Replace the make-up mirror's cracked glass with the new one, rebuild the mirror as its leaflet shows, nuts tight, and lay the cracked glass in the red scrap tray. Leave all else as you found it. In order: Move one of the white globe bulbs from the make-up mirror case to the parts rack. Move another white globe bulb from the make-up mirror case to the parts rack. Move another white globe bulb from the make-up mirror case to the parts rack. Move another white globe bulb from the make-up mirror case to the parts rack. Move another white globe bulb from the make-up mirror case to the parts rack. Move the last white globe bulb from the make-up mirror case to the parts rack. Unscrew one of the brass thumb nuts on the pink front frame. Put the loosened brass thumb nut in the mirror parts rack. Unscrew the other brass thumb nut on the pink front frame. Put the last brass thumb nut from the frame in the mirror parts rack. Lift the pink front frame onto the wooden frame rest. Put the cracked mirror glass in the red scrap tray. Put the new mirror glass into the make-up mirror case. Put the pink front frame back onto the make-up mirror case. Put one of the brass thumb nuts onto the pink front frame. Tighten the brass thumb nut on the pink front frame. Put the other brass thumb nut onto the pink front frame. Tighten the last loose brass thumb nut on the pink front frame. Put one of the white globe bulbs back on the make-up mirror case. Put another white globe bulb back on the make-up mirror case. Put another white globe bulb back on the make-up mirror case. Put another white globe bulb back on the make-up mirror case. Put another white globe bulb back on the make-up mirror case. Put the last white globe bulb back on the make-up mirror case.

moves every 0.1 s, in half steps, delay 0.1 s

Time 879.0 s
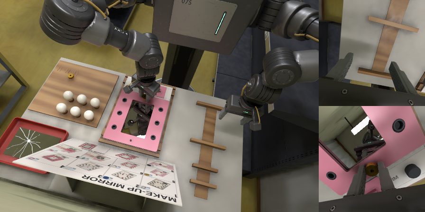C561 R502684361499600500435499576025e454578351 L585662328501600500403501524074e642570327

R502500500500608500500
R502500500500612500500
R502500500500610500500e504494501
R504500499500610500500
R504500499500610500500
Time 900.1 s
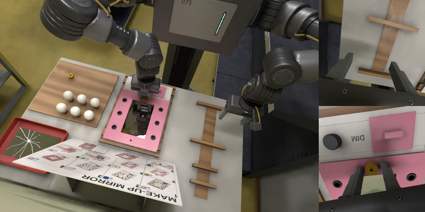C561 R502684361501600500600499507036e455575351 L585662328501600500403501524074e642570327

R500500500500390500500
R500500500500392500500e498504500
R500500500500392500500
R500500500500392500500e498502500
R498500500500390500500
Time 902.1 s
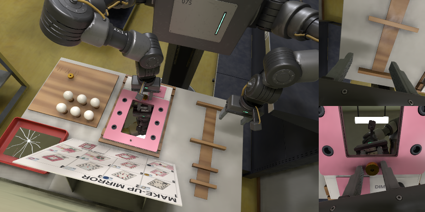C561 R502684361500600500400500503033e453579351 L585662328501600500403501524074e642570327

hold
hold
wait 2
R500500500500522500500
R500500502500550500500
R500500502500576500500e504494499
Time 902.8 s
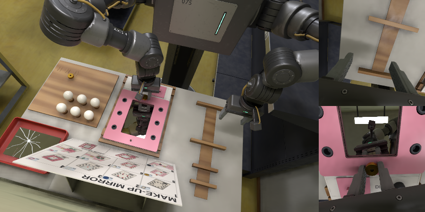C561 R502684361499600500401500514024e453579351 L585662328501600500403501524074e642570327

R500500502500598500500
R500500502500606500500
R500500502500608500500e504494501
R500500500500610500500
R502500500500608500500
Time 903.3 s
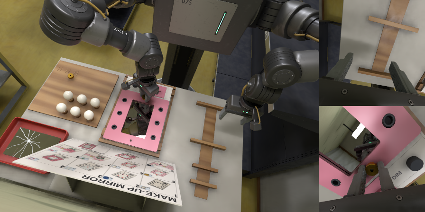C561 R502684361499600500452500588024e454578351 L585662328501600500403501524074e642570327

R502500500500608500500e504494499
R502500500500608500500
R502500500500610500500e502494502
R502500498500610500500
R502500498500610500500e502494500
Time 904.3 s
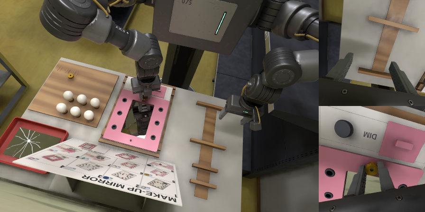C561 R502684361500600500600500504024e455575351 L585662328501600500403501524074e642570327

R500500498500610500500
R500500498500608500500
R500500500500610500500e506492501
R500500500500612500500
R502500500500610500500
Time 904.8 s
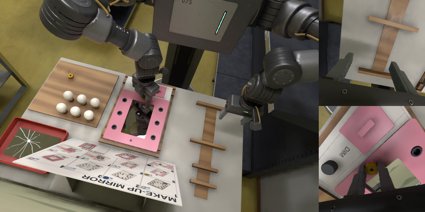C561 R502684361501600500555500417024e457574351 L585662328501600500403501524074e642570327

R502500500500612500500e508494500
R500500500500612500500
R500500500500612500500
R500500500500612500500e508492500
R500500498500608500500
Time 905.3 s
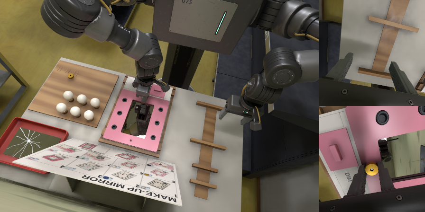C561 R502684361500600500458500409025e458572351 L585662328501600500403501524074e642570327

R500500498500590500500
R500500498500564500500
R500500500500536500500
hold
hold
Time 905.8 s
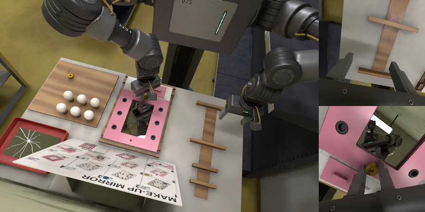C561 R502684361500600500414500448025e459572351 L585662328501600500403501524074e642570327

R500500500500502500515
hold
hold
hold
hold
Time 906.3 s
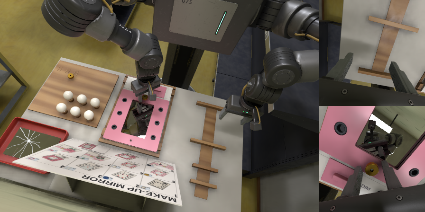C561 R502684361500600500414500449040e459572351 L585662328501600500403501524074e642570327

hold
R500480500
R498462500500498500500
R485462505500484500500
R472472510500470500500e471472527
R462484514500464500500
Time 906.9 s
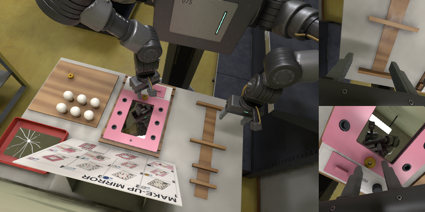C561 R499677362500600499420500440040e454565356 L585662328501600500403501524074e642570327

R456492514500464500500
R454498514500464500500
R456500514500462500500e460496525
R456502516500462502500e506452525
R460500513502466502504e536430523
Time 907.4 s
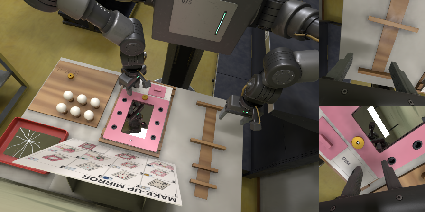C561 R487676366500600500446500416040e446561363 L585662328501600500403501524074e642570327

R475498506502480502500e526452517
R492498502500494500500
hold
R498500498500500500497
hold
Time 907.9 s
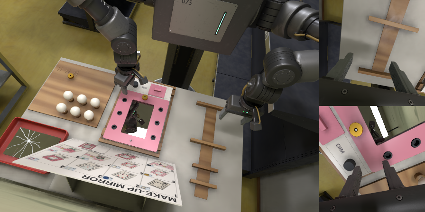C561 R483676367500600500454500411044e449555365 L585662328501600500403501524074e642570327

hold
hold
hold
hold
R482504494500486500500e469514507
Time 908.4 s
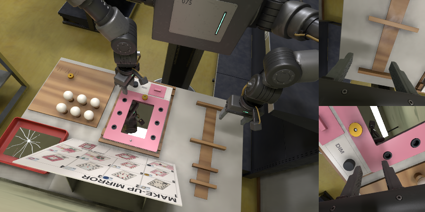C561 R483676366500600500454500411041e449555365 L585662328501600500403501524074e642570327

R466506487500472500500e438530517
R458506487500466500500e428536526
R457506489500464500500e431536529
R456504493500464500500e431534533
R457502499500466500500e434534535
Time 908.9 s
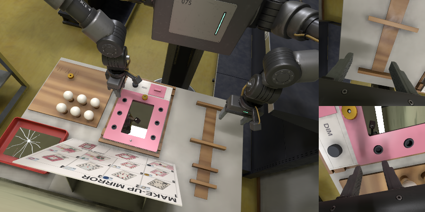C561 R473677364500600501483501401041e431564372 L585662328501600500403501524074e642570327

R455502502498464500500e437536538
R453502502498464500500e442536543
R452504506500466500500e445536547
R453502510500466502500e449538548
R455500510500464502500e453538547
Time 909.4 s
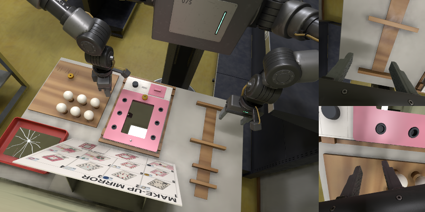C561 R460678365500600500516500401041e414574384 L585662328501600500403501524074e642570327

R457500509500464500500e455536549
R457500509500464500500e458536550
R455502512500466500500
R456502514500466500500
R458502513498464502500
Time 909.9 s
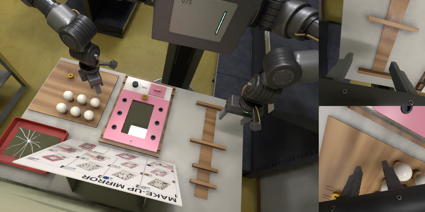C561 R448678368501600500547500412041e404582399 L585662328501600500403501524074e642570327

R458502515498464502500
R458502515500466500500
R457502520500466500500
R458502521500464500500
R460502523500464500500
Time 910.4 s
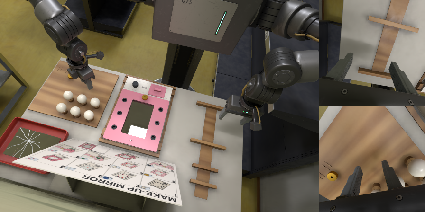C561 R436679372500600500574500433041e398587413 L585662328501600500403501524074e642570327

R462502525500464500504
R463502526500464502500
R463504528500466502500
R465504528500466500497
R463504528500464500500
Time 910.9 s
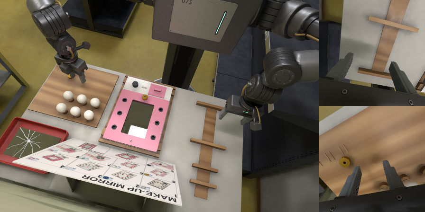C561 R426680380500600500592500461045e394594427 L585662328501600500403501524074e642570327

R463504528500464500500
R463506526500466500500
R464512524500466502500
R468518523500466502500
R479524517500476502500
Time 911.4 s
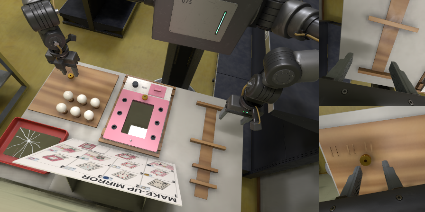C561 R417682386500600500600500493042e393602440 L585662328501600500403501524074e642570327

R490526508500486500500
R497518503500494500500
hold
hold
hold
hold
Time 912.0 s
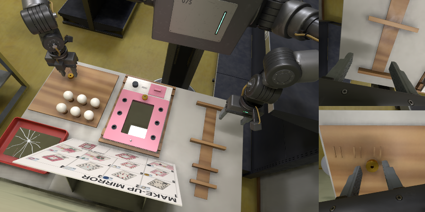C561 R415686388500600500600500499042e393603441 L585662328501600500403501524074e642570327

R502502500500500500503
R502506500500500500495
R502508500
R500506500500500500492
R500506500
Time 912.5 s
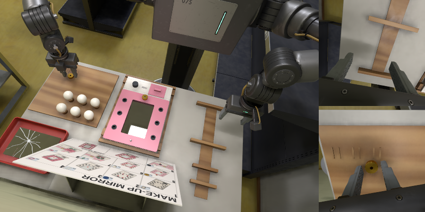C561 R416688388500600500600500499034e393603441 L585662328501600500403501524074e642570327

R500508500
hold
hold
hold
R502500502500500500497
R503502503500500500466
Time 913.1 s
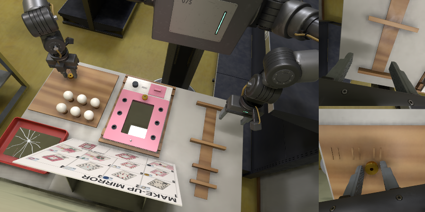C561 R416689388500600500600500499034e393603441 L585662328501600500403501524074e642570327

hold
hold
hold
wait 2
R507484492500494500500
R517468484500484500500
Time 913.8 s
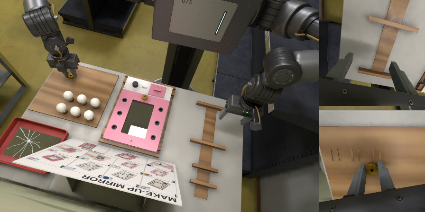C561 R416689388500600500600500499025e393603440 L585662328501600500403501524074e642570327

R531470475500476500500e498484464
R542482468500468500500
R543488464500464500500
R545490462500466500500
R545492464500466500500
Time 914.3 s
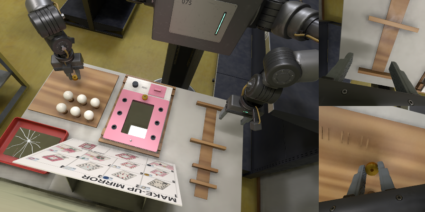C561 R425683380500600500597500526025e394597426 L585662328501600500403501524074e642570327

R548490465500464498500
R547490469500466498500e514472440
R549490469500466500500
R549492471500464500500
R552492474500464498500
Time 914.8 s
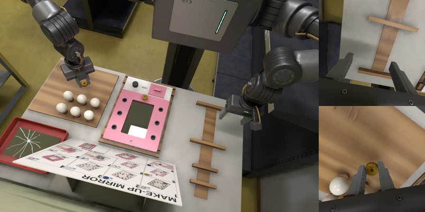C561 R438681371499600500583500556025e398590408 L585662328501600500403501524074e641569327

R553488478500466498500
R553486480500466500500
R555488480500464500500e532474442
R557490478500466500500
R552490476500466500500
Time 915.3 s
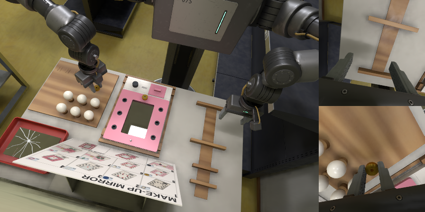C561 R453678365500600500560500580025e406584392 L585662328501600500403501524074e642570327

R550492477500466498500
R549494473500464498500
R547494469500464500500
R543496464500466500500
R538498459500466500500
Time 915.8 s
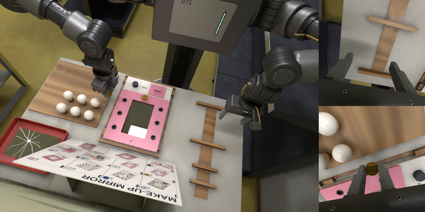C561 R466676357500600500530500595025e416582378 L585662328501600500403501524074e642570327

R531500454500466498500e535492462
R526500451500466498500
R524498450498466500500
R525498447498464500500
R525498447500464500500
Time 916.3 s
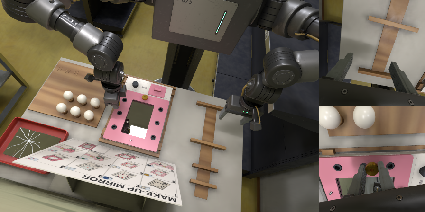C561 R474676344500600500497500600025e426580368 L585662328501600500403501524074e642570327

R523498448500466500500
R523498446498466500500
R523500448498466500500
R525502447500464500500
R526502449500466500500
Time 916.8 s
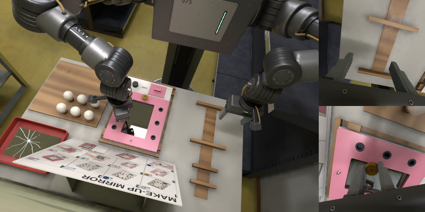C561 R481676330500600500465500594025e436581360 L585662328501600500403501524074e642570327

R525502447500466500500
R525500447498466500500
R524500452498468498500
R520500459500472498500
R515500466500476500500
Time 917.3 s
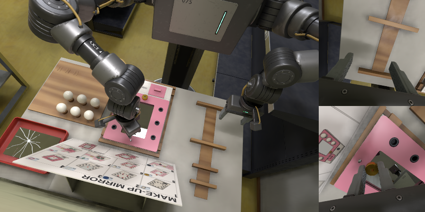C561 R488676316501600500437500578025e447581353 L585662328501600500403501524074e642570327

R513500473498480500500
R507500484
R501500496500496500500
hold
hold
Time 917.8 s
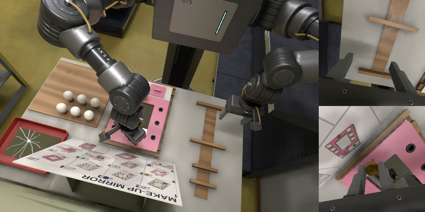C561 R490676311500600500428500570025e450581351 L585662328501600500403501524074e642570327

R500504500
R500508500
R498510502
R498510502
R500508500
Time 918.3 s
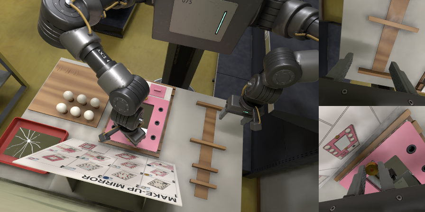C561 R490678311500600500428500570025e450582351 L585662328501600500403501524074e642570327

R500506500
R500506502
R500508502
R500508500
R500506500
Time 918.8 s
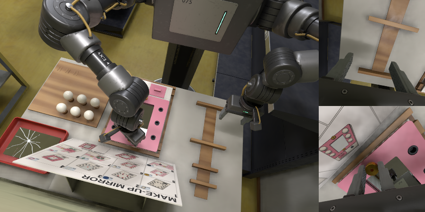C561 R490680312500600500429500570025e450584351 L585662328501600500403501524074e642570327

hold
R500500500
R500500500
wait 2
R500500500
R500502500
R500504500
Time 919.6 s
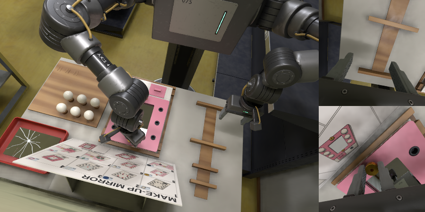C561 R490681311500600500429500570025e450584350 L585662328501600500403501524074e642570327

hold
R500502500
R500504500
R500504502
R500504502
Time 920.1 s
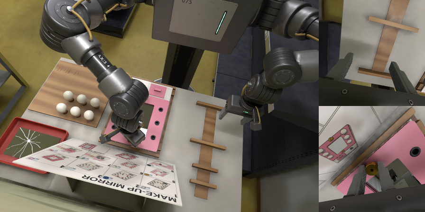C561 R490682311500600500429500570025e451585350 L585662328501600500403501524074e642570327

R500504500
R500504500
hold
hold
hold
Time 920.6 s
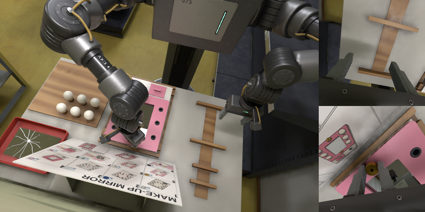C561 R490683311500600500429500570025e450585350 L585662328501600500403501524074e642570327

R500500500500524500500
R500500500500550500500
R500500500500576500500e496510501
R502500500500596500500
R502500500500606500500
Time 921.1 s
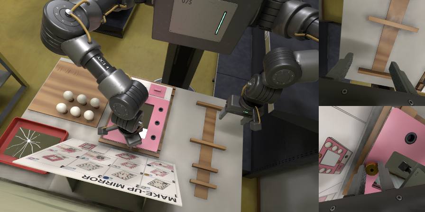C561 R490683311500600500474500597025e449588350 L585662328501600500403501524074e642570327

R502500500500610500500
R502500500500608500500e496514499
R502500498500608500500e502500500
R502500498500608500500
R502500498500610500500e504498499
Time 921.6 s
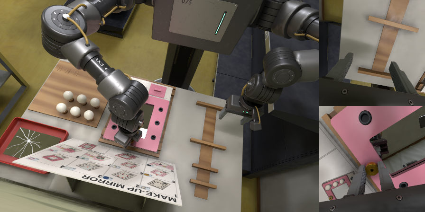C561 R490683312500600500569500572025e448591350 L585662328501600500403501524074e642570327

R502500498500608500500
R502500498500608500500e503498497
R500500498500608500500e504496499
R500500498500610500500e502500500
R500500498500608500500e502498500
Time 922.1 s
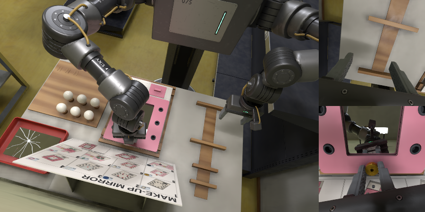C561 R490683312500600500598500479025e449591350 L585662328501600500403501524074e642570327

R500500498500608500500
R500500498500608500500e502498500
R500500498500610500500
R498500498500608500500e502498500
R498500500500610500500e502494500
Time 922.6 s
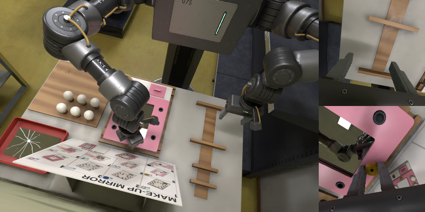C561 R490683312500600500533500406025e449591350 L585662328501600500403501524074e642570327

R498500500500610500500e500500500
R498500500500610500500e502498500
R498500500500608500500
R498500500500606500500e502498500
R498500500500608500500
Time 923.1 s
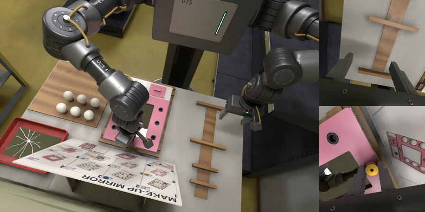C561 R490683311500600500437500422025e449591350 L585662328501600500403501524074e642570327

R498502502500610500500e502498500
R500502502500608500500e502496500
R500502502500606500500
R500502502502586500500
R500502502502562500500
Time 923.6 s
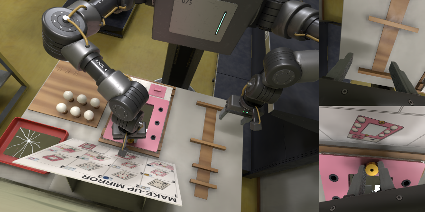C561 R490683311500600500400500507025e448593350 L585662328501600500403501524074e642570327

R500502502500532500500
R500502502500512500500
hold
hold
R500502502500498500515
R500502502500498500511
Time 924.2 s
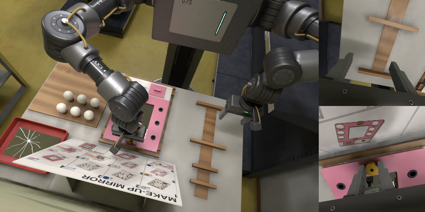C561 R490683311500600500403500522025e447594350 L585662328501600500403501524074e642570327

hold
hold
hold
hold
R502498500500476500500e506488499
R502500500500450500500
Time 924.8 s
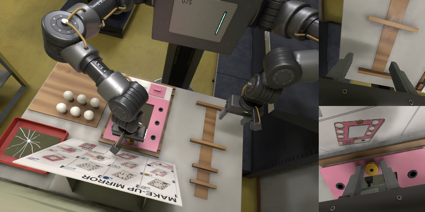C561 R490683312500600500402500520036e448593350 L585662328501600500403501524074e642570327

R500500500500424500500
R500500500500404500500
R500498500500394500500e510474500
R500500500500392500500
R500500500500392500500
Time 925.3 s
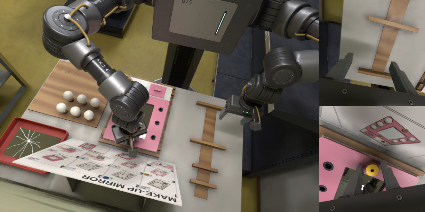C561 R490683312500600500419500441036e450588350 L585662328501600500403501524074e642570327

R498500500500392500500e512476499
R498500500500392500500
R500498500500392500500
R502500500500392500500
R500498500500392500500e504492501
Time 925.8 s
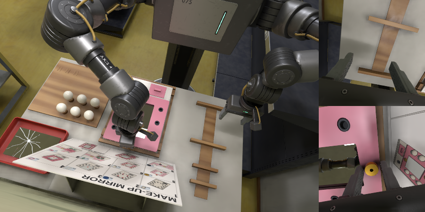C561 R490683311500600500508500400036e453582350 L585662328501600500403501524074e642570327

R500500500500392500500
R498500500500392500500e498500500
R500498500500392500500
R500500500500392500500e496500501
R500500500500390500500
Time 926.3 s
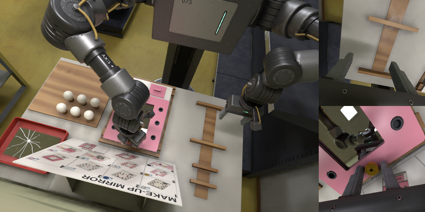C561 R490683311500600500589501454036e454582350 L585662328501600500403501524074e642570327

R500500498500392498500e497502503
R500498500500392498500
R500498500500392500500e494504501
R500498500498390500500
R500502502500392500500e496504501
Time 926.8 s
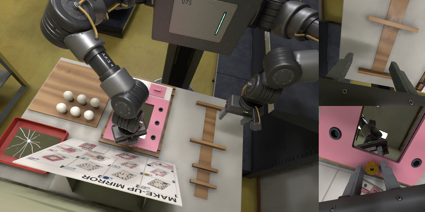C561 R490683311500600500585500552036e453581350 L585662328501600500403501524074e642570327

R500502500500392500500
R500502500500392500500e498504500
R500498500500392500500
R500500502500390500500e496504499
R500500500500390500500
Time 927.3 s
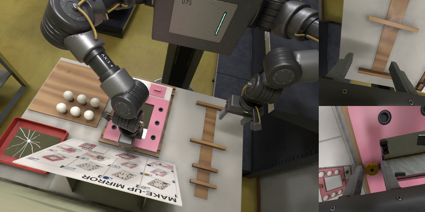C561 R490683311500600500500500600036e453582350 L585662328501600500403501524074e642570327

R500502500500396500500
R500500500500416500500
R500498502500438500500
R500500502500466500500
hold
